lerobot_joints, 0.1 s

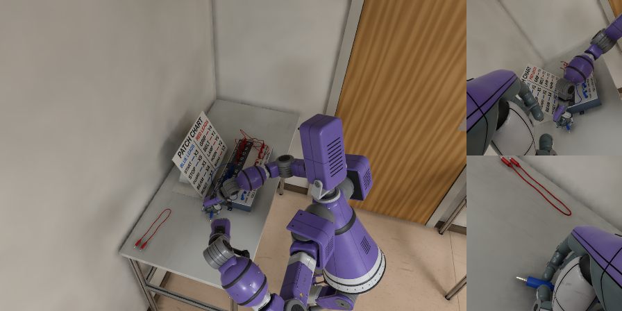R joints 91 7 -83 69 48 -52 43, 582 121 13, -6 10 -99, 88 48 0, 1, tips 18 34 106, 19 56 108, 7 45 64, -10 42 57. L joints 103 112 -42 106 145 -85 -41, 288 381 415, 16 -22 -96, -59 76 -27, 10, tips 18 -29 106, 18 -65 107, 6 -43 75, -10 -40 66. Torso joints 442. Base. Camera -127 892 1466, 42 -57 -70, -81 -59 -1
{"right_j1.pos": 91.0, "right_j2.pos": 6.5, "right_j3.pos": -83.2, "right_j4.pos": 68.6, "right_j5.pos": 47.7, "right_j6.pos": -51.8, "right_j7.pos": 42.6, "right_grip.pos": 1, "right_thumb_x.pos": 18.0, "right_thumb_y.pos": 34.3, "right_thumb_z.pos": 106.2, "right_index_x.pos": 18.9, "right_index_y.pos": 56.1, "right_index_z.pos": 107.8, "right_middle_x.pos": 6.6, "right_middle_y.pos": 44.7, "right_middle_z.pos": 64.5, "right_ring_x.pos": -10.3, "right_ring_y.pos": 42.5, "right_ring_z.pos": 56.8, "left_j1.pos": 102.5, "left_j2.pos": 111.6, "left_j3.pos": -41.7, "left_j4.pos": 106.0, "left_j5.pos": 145.3, "left_j6.pos": -85.5, "left_j7.pos": -40.5, "left_grip.pos": 11, "left_thumb_x.pos": 17.8, "left_thumb_y.pos": -29.1, "left_thumb_z.pos": 106.3, "left_index_x.pos": 17.7, "left_index_y.pos": -65.5, "left_index_z.pos": 107.5, "left_middle_x.pos": 6.2, "left_middle_y.pos": -43.3, "left_middle_z.pos": 74.6, "left_ring_x.pos": -9.9, "left_ring_y.pos": -40.3, "left_ring_z.pos": 65.7, "t1.pos": 441.7, "forward.pos": 0.0, "left.pos": 0.0, "turn_left.pos": 0.0}

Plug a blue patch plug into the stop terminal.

{"right_j1.pos": 92.8, "right_j2.pos": 7.5, "right_j3.pos": -82.0, "right_j4.pos": 71.5, "right_j5.pos": 48.8, "right_j6.pos": -54.8, "right_j7.pos": 43.0, "right_grip.pos": 0, "right_thumb_x.pos": 18.1, "right_thumb_y.pos": 37.4, "right_thumb_z.pos": 104.9, "right_index_x.pos": 19.6, "right_index_y.pos": 51.7, "right_index_z.pos": 105.2, "right_middle_x.pos": 6.6, "right_middle_y.pos": 44.8, "right_middle_z.pos": 64.5, "right_ring_x.pos": -10.3, "right_ring_y.pos": 42.5, "right_ring_z.pos": 56.7, "left_j1.pos": 102.5, "left_j2.pos": 111.7, "left_j3.pos": -41.7, "left_j4.pos": 106.0, "left_j5.pos": 145.3, "left_j6.pos": -85.5, "left_j7.pos": -40.6, "left_grip.pos": 11, "left_thumb_x.pos": 17.2, "left_thumb_y.pos": -28.7, "left_thumb_z.pos": 106.3, "left_index_x.pos": 17.3, "left_index_y.pos": -65.2, "left_index_z.pos": 107.5, "left_middle_x.pos": 6.2, "left_middle_y.pos": -43.6, "left_middle_z.pos": 74.1, "left_ring_x.pos": -9.9, "left_ring_y.pos": -40.6, "left_ring_z.pos": 65.3, "t1.pos": 441.7, "forward.pos": 0.0, "left.pos": 0.0, "turn_left.pos": 0.0}
